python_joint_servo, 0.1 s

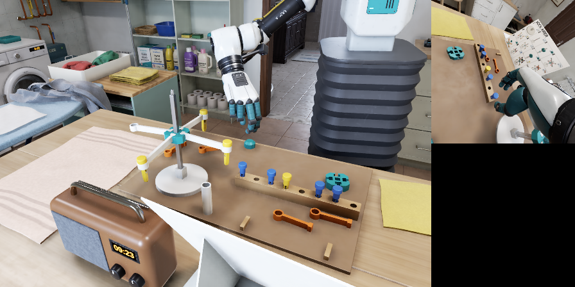R joints 9 50 110 64 -75 -15, 459 -367 177, 1 2 -100, 85 53 1, 37, tips 15 20 124, 24 72 125, 6 73 125, -10 40 66, -21 39 60. Torso joints 463. Base. Camera 1223 -265 553, -85 -21 -49, -22 97 -4
arm.servo_j([0.157, 0.866, 1.920, 1.119, -1.311, -0.263])
arm.gripper.move(0.037)
arm.move_thumb(0.015, 0.020, 0.124)
arm.move_index(0.024, 0.072, 0.125)
arm.move_middle(0.006, 0.073, 0.125)
arm.move_ring(-0.010, 0.040, 0.066)
arm.move_little(-0.021, 0.039, 0.060)
torso.move(0.463)
base.move(0.000, 0.000, 0.000)

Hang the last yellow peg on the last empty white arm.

arm.servo_j([0.212, 0.569, 1.951, 0.673, -1.446, -0.032])
arm.move_little(-0.022, 0.040, 0.059)
